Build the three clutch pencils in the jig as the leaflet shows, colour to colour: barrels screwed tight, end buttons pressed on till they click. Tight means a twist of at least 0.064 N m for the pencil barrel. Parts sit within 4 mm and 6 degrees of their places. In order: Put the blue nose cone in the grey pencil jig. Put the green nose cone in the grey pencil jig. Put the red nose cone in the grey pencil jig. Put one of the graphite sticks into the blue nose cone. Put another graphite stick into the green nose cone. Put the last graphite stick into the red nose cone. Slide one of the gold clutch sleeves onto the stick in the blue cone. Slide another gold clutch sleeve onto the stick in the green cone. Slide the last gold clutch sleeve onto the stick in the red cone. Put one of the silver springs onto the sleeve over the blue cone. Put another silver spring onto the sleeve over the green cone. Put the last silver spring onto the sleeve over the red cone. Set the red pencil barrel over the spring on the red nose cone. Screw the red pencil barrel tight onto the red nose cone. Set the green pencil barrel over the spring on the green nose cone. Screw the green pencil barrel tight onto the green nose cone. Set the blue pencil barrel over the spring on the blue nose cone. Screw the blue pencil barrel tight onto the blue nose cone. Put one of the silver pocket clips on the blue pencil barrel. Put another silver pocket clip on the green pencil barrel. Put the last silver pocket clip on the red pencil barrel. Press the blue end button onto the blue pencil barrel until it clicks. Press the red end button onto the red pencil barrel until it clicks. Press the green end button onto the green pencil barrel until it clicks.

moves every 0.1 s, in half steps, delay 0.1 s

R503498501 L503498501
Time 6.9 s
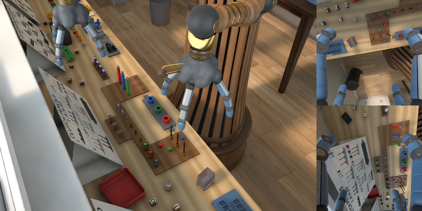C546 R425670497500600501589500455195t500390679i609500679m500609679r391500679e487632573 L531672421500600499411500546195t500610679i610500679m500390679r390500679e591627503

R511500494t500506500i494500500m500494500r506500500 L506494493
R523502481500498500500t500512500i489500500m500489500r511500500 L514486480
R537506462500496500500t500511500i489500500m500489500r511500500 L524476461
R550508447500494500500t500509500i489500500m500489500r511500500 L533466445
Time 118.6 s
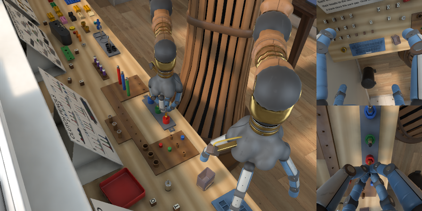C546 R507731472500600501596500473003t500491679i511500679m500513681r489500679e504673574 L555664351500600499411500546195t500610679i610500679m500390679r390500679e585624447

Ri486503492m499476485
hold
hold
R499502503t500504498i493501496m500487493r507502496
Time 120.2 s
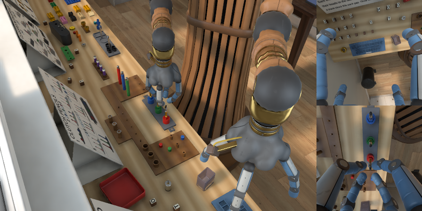C546 R505719475500600500596500473025t500478679i522500679m500523679r478500679e505673575 L555664351500600499411500546195t500610679i610500679m500390679r390500679e585624447

R438476575
R433482583
R429486584
R429490584
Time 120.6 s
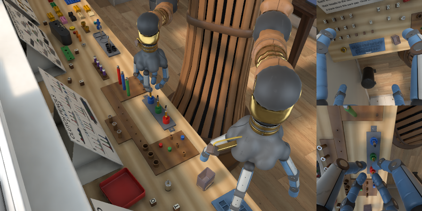C546 R491714491501600500596499473026t500477679i523500679m500523679r478500679e512674586 L555664351500600499411500546195t500610679i610500679m500390679r390500679e585624447

R427492583
R428494581
R430496580
R430500582
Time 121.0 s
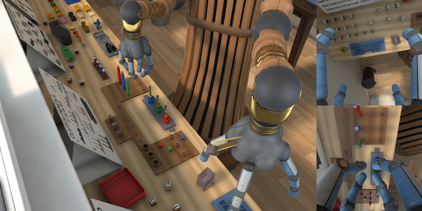C546 R474712511501600500596499473026t500477679i523500679m500523679r478500679e521674598 L555664351500600499411500546195t500610679i610500679m500390679r390500679e585623447

R430504582e523496515
R433506579
R438508573
R448508560
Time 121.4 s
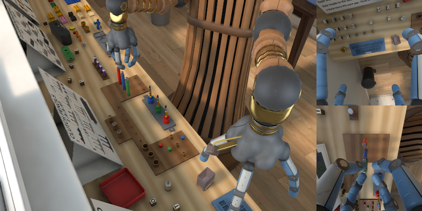C546 R461713526501600500596499473026t500477679i523500679m500523679r478500679e525673601 L555664351500600499411500546195t500610679i610500679m500390679r390500679e585623447

R459510545
R475512529
R486514518
hold
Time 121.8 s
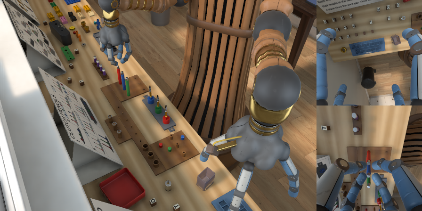C546 R453716535500600501596500473026t500477679i523500679m500523679r478500679e526672602 L555664351500600499411500546195t500610679i610500679m500390679r390500679e585623447

hold
hold
R501500502
hold
R501500502
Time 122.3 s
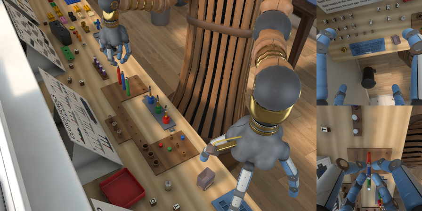C546 R453716535500600501596500473026t500477679i523500679m500523679r478500679e527672603 L555664351500600499411500546195t500610679i610500679m500390679r390500679e585623447

hold
R501500502
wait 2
R501516502
R498534501
R498544501
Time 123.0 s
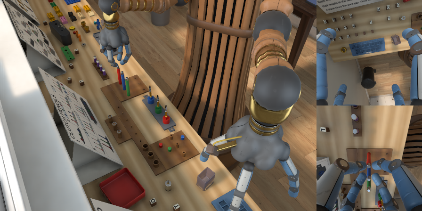C546 R453719535500600501596500473026t500477679i523500679m500523679r478500679e527672603 L555664351500600499411500546195t500610679i610500679m500390679r390500679e585623447

R499546503
R501538502
R500524500
R500510500
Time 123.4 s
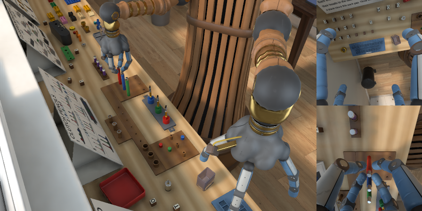C546 R453728535500600501596500473026t500477679i523500679m500523679r478500679e528672604 L555664351500600499411500546195t500610679i610500679m500390679r390500679e585623447

Re488500509
Re480500514
Re480502514
Re481502512
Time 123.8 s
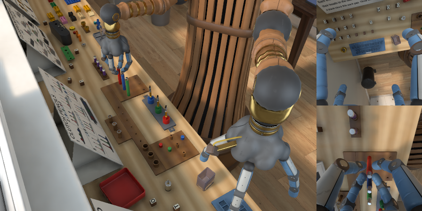C546 R453729535500600501596500473026t500477679i523500679m500523679r478500679e526672606 L555664351500600499411500546195t500610679i610500679m500390679r390500679e585623447

Re481502512
Re479500512
Re479500512
Re480500510
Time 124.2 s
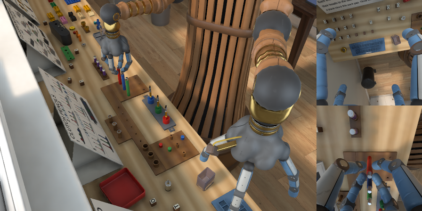C546 R452729535500600501596500473026t500477679i523500679m500523679r478500679e523672610 L555664351500600499411500546195t500610679i610500679m500390679r390500679e585623447

Re480500510
Re478500510
R501500502e478500510
Re478500510
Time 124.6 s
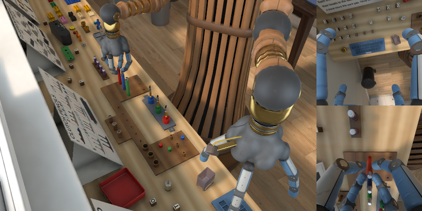C546 R452729535500600501596500473026t500477679i523500679m500523679r478500679e519672613 L555664351500600499411500546195t500610679i610500679m500390679r390500679e585623447

Re478500510
Re478498510
Re478498510
Re478498510
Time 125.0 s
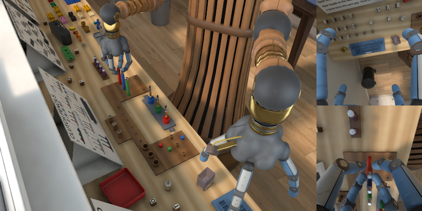C546 R453729535500600501596500473026t500477679i523500679m500523679r478500679e515671617 L555664351500600499411500546195t500610679i610500679m500390679r390500679e585623447

Re478498510
Re476498511
Re476498511
Re476498511
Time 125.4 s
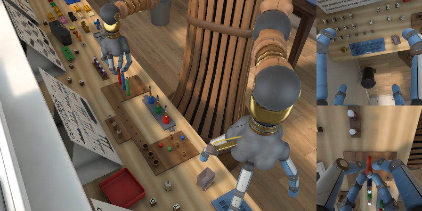C546 R452729535500600501596500473026t500477679i523500679m500523679r478500679e509670621 L555664351500600499411500546195t500610679i610500679m500390679r390500679e585623447

Re474496510
Re472496511
Re472496511
Re472496511
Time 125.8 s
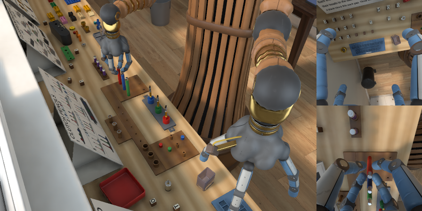C546 R452729535500600501596500473026t500477679i523500679m500523679r478500679e504669624 L555664351500600499411500546195t500610679i610500679m500390679r390500679e585623447

Re472494511
Re470494511
Re468492512
Re466492511
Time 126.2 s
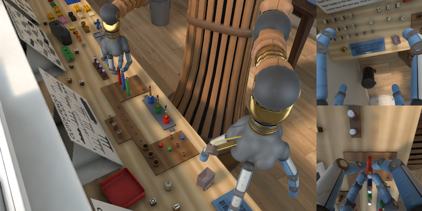C546 R452729535500600501596500473026t500477679i523500679m500523679r478500679e496667628 L555664351500600499411500546195t500610679i610500679m500390679r390500679e585623447

Re466492511
Re466490511
Re463488510
Re461488510
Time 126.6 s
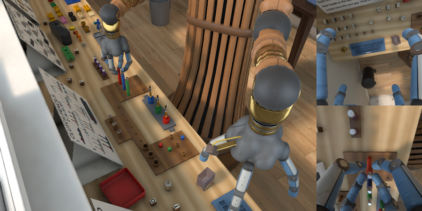C546 R452729535500600501596500473026t500477679i523500679m500523679r478500679e490665631 L555664351500600499411500546195t500610679i610500679m500390679r390500679e585623447

Re461488510
Re460486509
Re459484509
Re456484508
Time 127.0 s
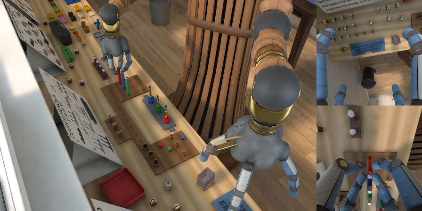C546 R452729535500600501596501473026t500477679i523500679m500523679r478500679e482662634 L555664351500600499411500546195t500610679i610500679m500390679r390500679e585623447

Re455484506
Re453482507
Re453480505
Re452478503
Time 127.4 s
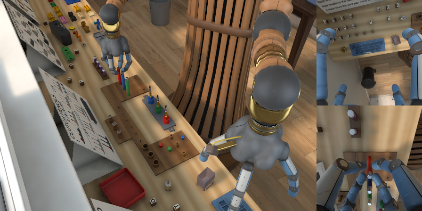C546 R452729535500600501596501473026t500477679i523500679m500523679r478500679e472658636 L555664351500600499411500546195t500610679i610500679m500390679r390500679e585623447

Re451476501
Re451476499
Re451474499
Rt500505500i494500500m500495500r506500500e463480497
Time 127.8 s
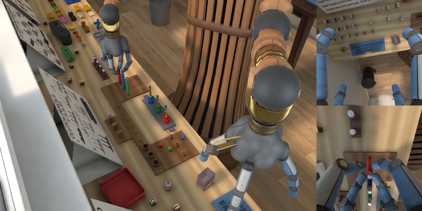C546 R452729535500600501596501473026t500477679i523500679m500523679r478500679e461652638 L555664351500600499411500546195t500610679i610500679m500390679r390500679e585623447

R501500502
Rt500505500i494500500r506500500
Rt500506500i493500499m500495500r507500499
Rt500505500i494500499m500495500r506500499
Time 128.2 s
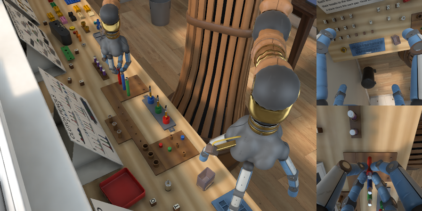C546 R452729535500600501596500473015t500483679i517500679m500518679r484500680e456650638 L555664351500600499411500546195t500610679i610500679m500390679r390500679e585623447

Rt500506500i496500499m500495500r504500499
R503490501t500503498i495500497m500496497r505500497
R503472501t500508495i487500493m500488493r513501493
R502446499500492500500t500513492i480500488m500481488r521501488
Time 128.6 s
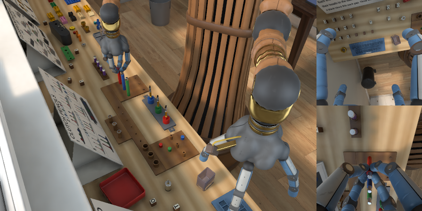C546 R452728535500600501596500473011t500486680i515500680m500517679r485500680e456650638 L555664351500600499411500546195t500610679i610500679m500390679r390500679e585623447

R502420499500478500500t500514491i478500486m500479487r522501486
R506406498500468500500
R513400489502466499500
R525402476502466499500i479500487r521500487
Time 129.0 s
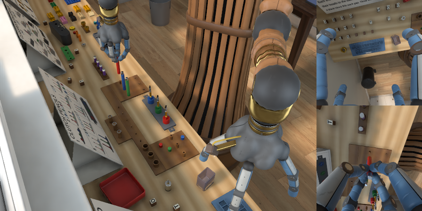C546 R453710534500600500600500490009t500487678i514500679m500516679r486500679e451646638 L555664351500600499411500546195t500610679i610500679m500390679r390500679e585623447

R538410460500464500500e450496429
R550424447500464500500
R561440434502464499500
R569458429502466499500
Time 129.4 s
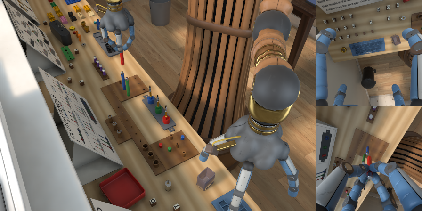C546 R463690522500600501598500520009t500487678i514500679m500516678r486500679e439646619 L555664351500600499411500546195t500610679i610500679m500390679r390500679e585623447

R571474428500468500500
R567484430500468500500
R561494434498472501500e510518402
R543502456498480501500e531528441
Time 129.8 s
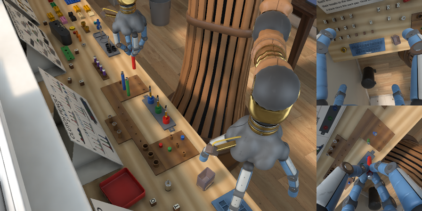C546 R475686508499600501591500541009t500487678i514500679m500516678r486500679e437648600 L555664351500600499411500546195t500610679i610500679m500390679r390500679e585624447

R520502484e525522480
hold
R499498503497500499500
hold
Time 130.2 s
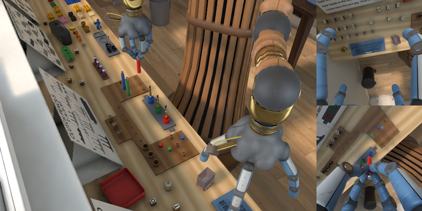C546 R479687504500600501589500546009t500487678i514500679m500516678r486500679e441652593 L555664351500600499411500546195t500610679i610500679m500390679r390500679e585624447

R501500502
L503496501
R503500501t500512493i479501487r521501487e502494499 L503490501e499486496
Re501486502 L501484504e499478496
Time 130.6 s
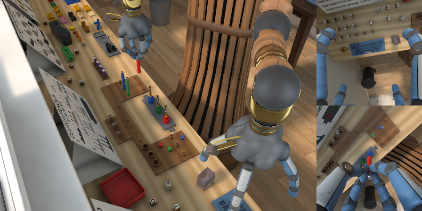C546 R479687504500600500589500546009t500487678i514500679m500516678r486500679e441652593 L555664351500600499411500546195t500610679i610500679m500390679r390500679e585623447

Re501478504 L501478504e499472496
Re500474506 L501474504e499468496
R499500503e501470508 L501468502e498462494
Re504466509 L501464502e498458494
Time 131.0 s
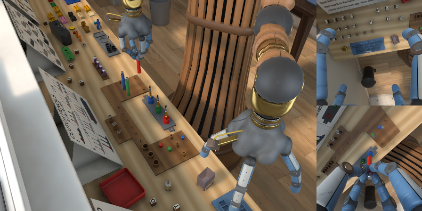C546 R479687504500600500589500546009t500487678i514500679m500516678r486500679e442648595 L555659351500600499411500546195t500610679i610500679m500390679r390500679e585619447

Re504464509 L503462501e499454496
Re503462507 L503460503e499452496
Re503460507 L501458504e499452496
Re502460506 L501456502e499450496
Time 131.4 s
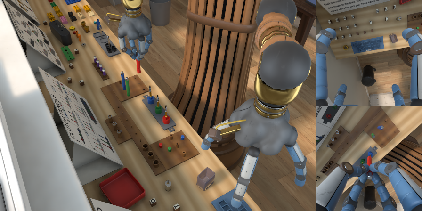C546 R479687504500600501589500546009t500487678i514500679m500516678r486500679e442638598 L555649351500600499411500546195t500610679i610500679m500390679r390500679e585609447

Re504462505 L501458502e498452494
Re504464505 L501460502e499454496
R503498501e503464503 L503462503e497454497
Re503466501 L503464503e497458497
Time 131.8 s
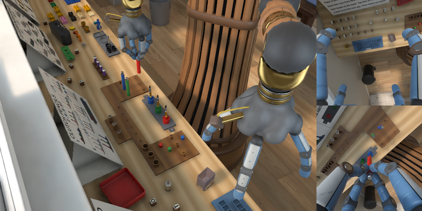C546 R479687504500600501589500546009t500487678i514500679m500516678r486500679e443631600 L555641351500600499411500546195t500610679i610500679m500390679r390500679e585602447

Re504472500 L501468504e499462496
Re504478499 L501474502e498468494
Re502484499 L503480501e498474494
R501496502 L501486502e498480494
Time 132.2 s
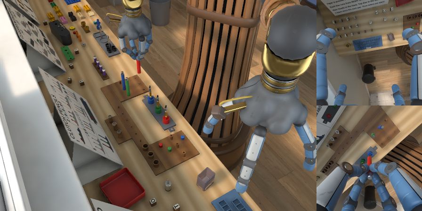C546 R479687504500600501589500546009t500487678i514500679m500516678r486500679e443624601 L555635351500600499411500546195t500610679i610500679m500390679r390500679e585594447

hold
L503496503
hold
hold
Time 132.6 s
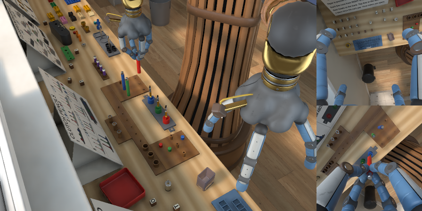C546 R479687504500600500589500546009t500487678i514500679m500516678r486500679e444623601 L555634351500600499411500546195t500610679i610500679m500390679r390500679e585594447

Ri479502487m500479487
Re517510500
Re541526506
Re554534507
Re558534506
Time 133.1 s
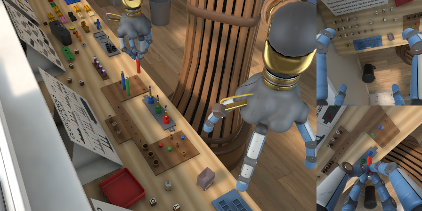C546 R479687504500600500589500546009t500487678i514500679m500516678r486500679e451628603 L555634351500600499411500546195t500610679i610500679m500390679r390500679e585594447

Re557530504
Re556528500 L501498502
Re557528498
Re557526498
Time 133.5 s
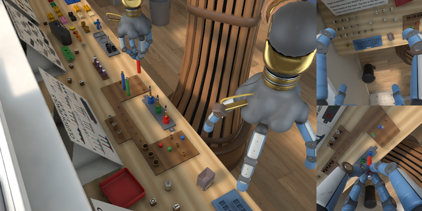C546 R479687504500600500589500546009t500487678i514500679m500516678r486500679e460632605 L555634351500600499411500546195t500610679i610500679m500390679r390500679e585594447

Re554524497
Re554522495
Re553520493
Re550516492
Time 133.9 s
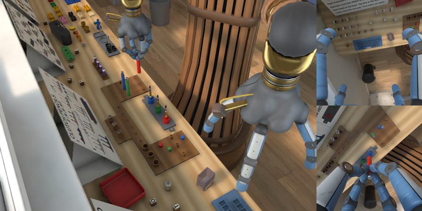C546 R479687504500600500589500546009t500487678i514500679m500516678r486500679e474638605 L555634351500600499411500546195t500610679i610500679m500390679r390500679e585594447

Re550516490
Re548514491
Re545512489
Re543512488
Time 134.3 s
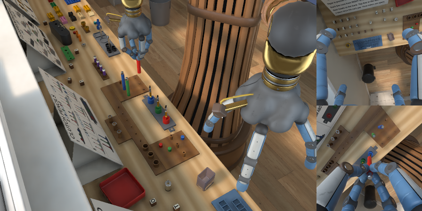C546 R479687504500600500589500546009t500487678i514500679m500516678r486500679e481640605 L555634351500600499411500546195t500610679i610500679m500390679r390500679e585594447

Re538510488
Re538508488
Re536508488
Re532508488
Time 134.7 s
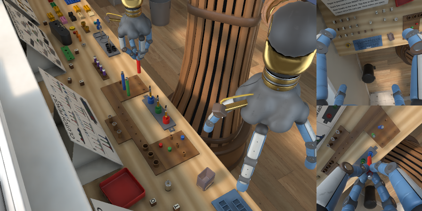C546 R479687504500600500589500546009t500487678i514500679m500516678r486500679e489642604 L555634351500600499411500546195t500610679i610500679m500390679r390500679e585593447

R501498502501500502500e527506488
Re519504488
hold
hold
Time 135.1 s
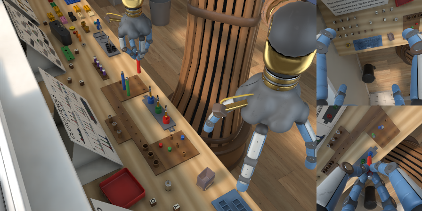C546 R479687504499600500589500546009t500487678i514500679m500516678r486500679e494643603 L555634351500600499411500546195t500610679i610500679m500390679r390500679e585594447

R513504489500490500500
R526508473500480500500
R542512454498476501500
R555518436498476501500
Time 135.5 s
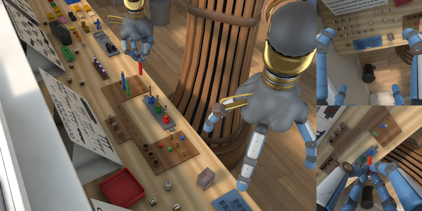C546 R482688499499600500584500555009t500487678i514500679m500516678r486500679e496644598 L555634351500600499411500546195t500610679i610500679m500390679r390500679e585594447

R564522427500478500500
R565524424500478500500
R563526429498476501500
R558528438498476501500
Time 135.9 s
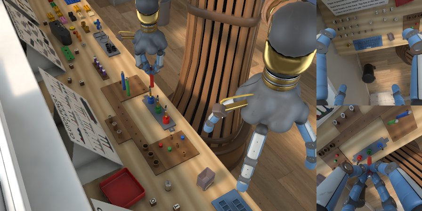C546 R496694483500600501572500569009t500487678i514500679m500516678r486500679e506644582 L555634351500600499411500546195t500610679i610500679m500390679r390500679e585594447

R546532451498476501500
R534532466498476501500
R521526481496478501500t500511494i479503487m501478487r521502487
R512518491496480501500
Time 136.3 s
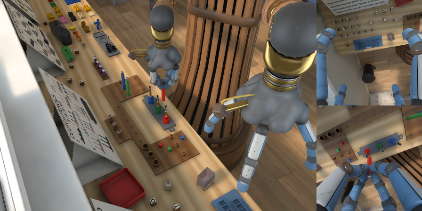C546 R505701472499600501558500581009t500487678i514500679m500516678r486500679e512643575 L555634351500600499411500546195t500610679i610500679m500390679r390500679e585594447

R503510501498486501500
hold
hold
hold
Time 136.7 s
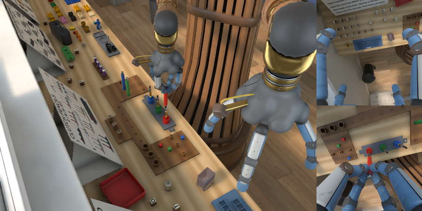C546 R506703471498600500551501586009t500487678i514500679m500516679r486500679e512643575 L555634351500600499411500546195t500610679i610500679m500390679r390500679e585594447

hold
R499498503499500498500
R501502502
R501506502
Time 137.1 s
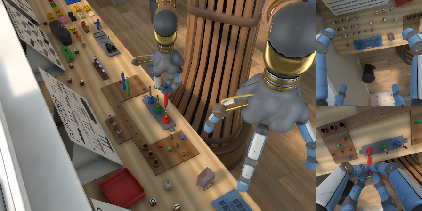C546 R506703471499600500552501586009t500487678i514500679m500516679r486500679e511643575 L555634351500600499411500546195t500610679i610500679m500390679r390500679e585594447

R501506504
R501504504
R501506502
R501508502
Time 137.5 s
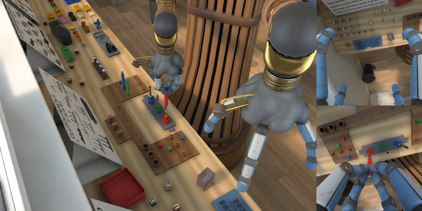C546 R507705471499600500552501586009t500487678i514500679m500516679r486500679e511643575 L555634351500600499411500546195t500610679i610500679m500390679r390500679e585594447

R501508502
R499510503
R499510503
R500510504
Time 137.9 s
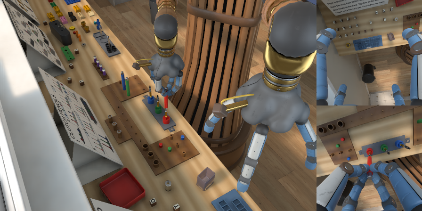C546 R507707471499600500552501586009t500487678i514500679m500516679r486500679e511643575 L555634351500600499411500546195t500610679i610500679m500390679r390500679e585594447

R500510504
R499510503
R501508502
R501508502
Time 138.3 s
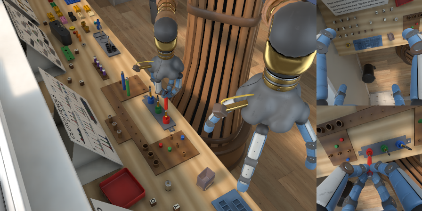C546 R507710471499600500552501586009t500487678i514500679m500516679r486500679e511643576 L555634351500600499411500546195t500610679i610500679m500390679r390500679e585594447

R499508503
R499508503
R501510502
R501510502
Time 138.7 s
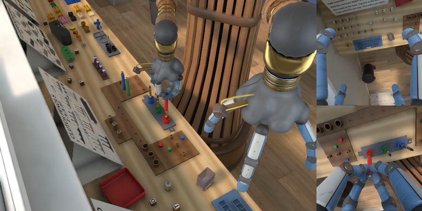C546 R507712471499600500552501586009t500487678i514500679m500516679r486500679e511643576 L555634351500600499411500546195t500610679i610500679m500390679r390500679e585594447

R498510501
R499510503
R499510503
R499510503
